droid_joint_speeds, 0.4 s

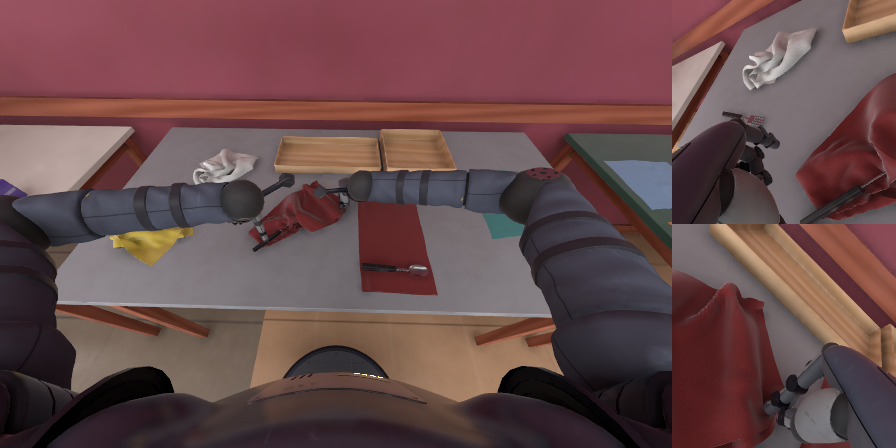R joints 77 22 -103 87 38 -57 78, 608 -29 18, 3 2 -100, 99 15 3, 0, tips 11 46 123, 24 46 124, 6 65 124, -10 43 56, -22 42 51. L joints 77 48 -95 124 42 -100 116, 477 223 92, 0 0 -100, -76 -65 0, 72, tips 15 12 123, 15 -106 123, 6 -44 78, -10 -40 66, -22 -39 60. Torso joints 684. Base. Head 0 54. Camera 123 0 585, 58 0 -81, 0 -100 0

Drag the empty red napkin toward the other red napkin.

[0.00, 0.00, 0.00, 0.00, 0.00, 0.00, 0.00, 1.00, 0.000, 0.000, 0.000, 0.000, 0.000, 0.000, 0.000, 0.000, 0.000, 0.000, 0.000, 0.000, 0.000, 0.000, 0.000, -0.03, 0.01, -0.02, 0.01, -0.03, 0.01, 0.02, 0.44, 0.000, -0.030, 0.005, -0.002, 0.042, -0.002, 0.000, 0.000, -0.006, 0.000, 0.000, 0.000, 0.000, 0.000, 0.000, 0.000, 0.000, 0.000, 0.000, 0.00, 0.00]
